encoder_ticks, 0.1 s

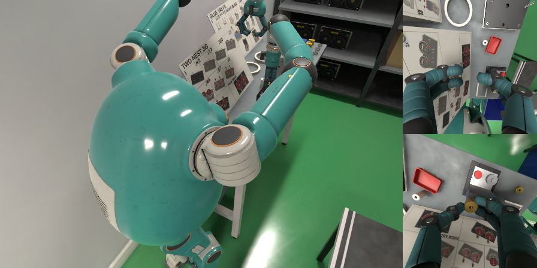R joints 106 11 -73 48 94 -92 -165, 527 92 991, -1 1 -100, -73 -69 0, 16, tips 0 -17 145, 12 17 146, -12 16 146. L joints 118 54 -100 56 -62 93 -45, 587 264 1111, -2 0 -100, 37 -93 0, 22, tips 0 20 129, 12 -19 130, -12 -19 130. Torso joints 475. Base. Camera -222 -502 1619, 40 59 -70, 80 -60 -4
3258,2177,1218,2591,3117,1002,170,16,0,-17,145,12,17,146,-12,16,146,3391,2658,910,2682,1339,3108,1540,22,0,20,129,12,-19,130,-12,-19,130,475,0,0,2048

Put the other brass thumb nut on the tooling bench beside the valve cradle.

3281,2198,1209,2615,3145,994,243,1,0,-5,140,12,8,143,-12,7,143,3392,2660,910,2684,1339,3109,1541,22,0,20,129,12,-18,130,-12,-18,130,475,0,0,2048
